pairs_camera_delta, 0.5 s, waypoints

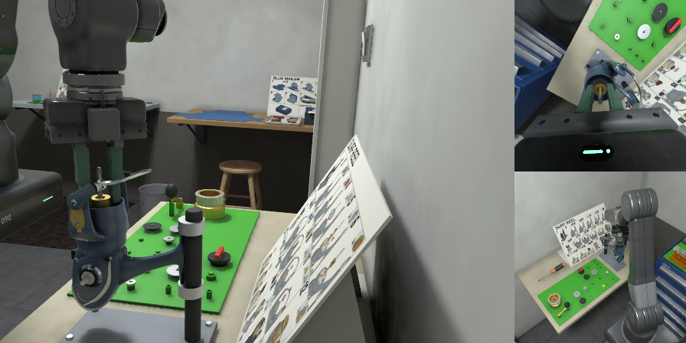R -201 29 553, -4 97 25, 83 -10 54, 25. Base. Camera 373, 5 -97 -25

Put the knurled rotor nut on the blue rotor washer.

position x=-2 y=+0 z=+1 rotation rx=-2.8 ry=+59.1 rz=+15.2 grip=-6 | base forward=+0 left=+0 turn_left=+0.0
